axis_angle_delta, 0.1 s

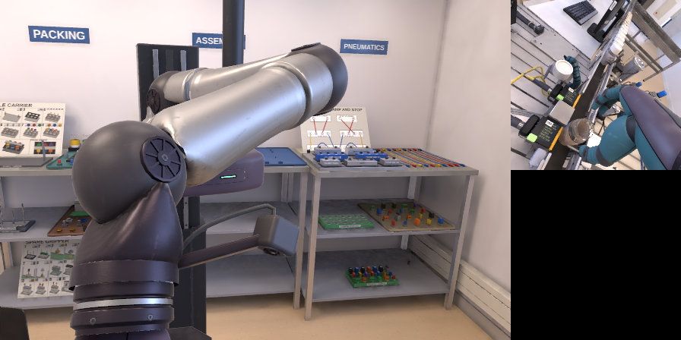R 720 -107 191, 0 0 -100, 99 -17 0, 61, tips 15 9 124, 24 85 126, 6 85 125, -10 40 66, -22 39 59. Base. Camera 882 -106 472, -91 32 -25, 32 95 3

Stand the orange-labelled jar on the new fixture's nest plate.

position: 0.2 -0.2 -2.8; rotation: 0.41 -0.74 -0.53 0.1; gripper: 6.1; thumb: 0.0 0.0 0.0; index: 0.0 0.0 0.0; middle: 0.0 0.0 0.0; ring: 0.0 0.0 0.0; little: 0.1 0.0 0.0
base: 0.0 0.0 0.0
